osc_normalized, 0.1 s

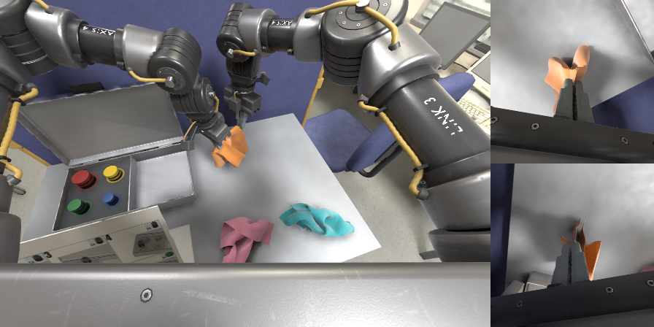R 590 13 148, -5 5 -100, -63 -77 0, 2. L 498 85 147, 17 -13 -98, 63 78 1, 2. Base. Head 0 56. Camera 121 0 601, 56 0 -83, 0 -100 0

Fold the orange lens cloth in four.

[0.001, -0.020, 0.002, 0.011, 0.003, -0.099, 0.97, 0.038, 0.007, 0.000, 0.006, 0.007, -0.104, 1.00, 0.000, 0.000, 0.000, 0.000, 0.000]
